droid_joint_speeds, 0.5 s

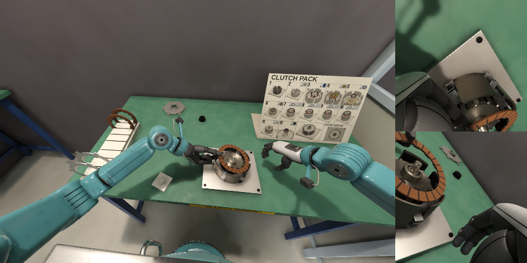R joints 22 61 -31 122 49 -52 15, 445 -246 68, 10 6 -99, 85 52 12, 40, tips 15 19 124, 23 74 125, 7 74 125. L joints 35 24 -44 103 73 -66 143, 430 -40 100, 8 -100 -1, 8 -1 100, 0, tips 15 -39 124, 16 -53 125, 6 -45 62. Torso joints 341. Base. Camera 135 8 546, 67 7 -74, 10 -100 0

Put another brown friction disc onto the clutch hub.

[0.00, 0.00, 0.00, 0.00, 0.00, 0.00, 0.00, 0.58, 0.000, 0.000, 0.000, 0.000, 0.000, 0.000, 0.000, 0.000, 0.000, -0.06, -0.04, 0.02, -0.25, 0.22, 0.07, -0.40, 1.00, 0.000, 0.000, 0.000, 0.000, 0.000, 0.000, 0.000, 0.000, 0.000, 0.000, 0.000, 0.000, 0.000]
